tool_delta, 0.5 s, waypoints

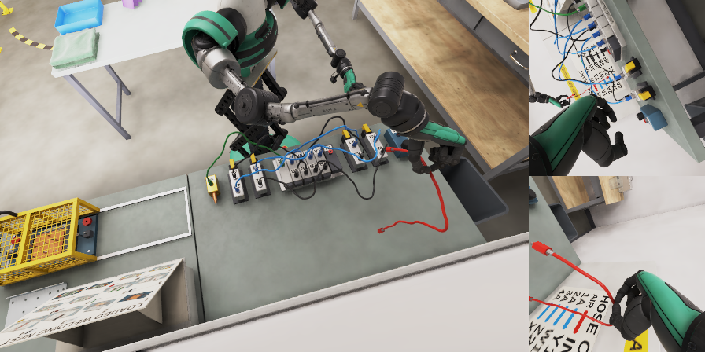R 313 514 251, 16 78 -61, 97 0 25, 0, tips 17 38 108, 19 53 109, 7 46 62, -10 43 56, -22 42 51. L 365 862 799, 84 24 -49, 50 0 86, 10, tips 18 -29 107, 17 -65 108, 6 -44 74, -10 -40 66, -21 -39 59. Base. Camera 992, -8 89 45, 100 9 0

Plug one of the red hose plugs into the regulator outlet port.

R501502500500500500500t501510494i502491494m500500500r500500500l500500500 L500501501500500500499t500500500i500500500m500500499r500500500l500500500 B573628405
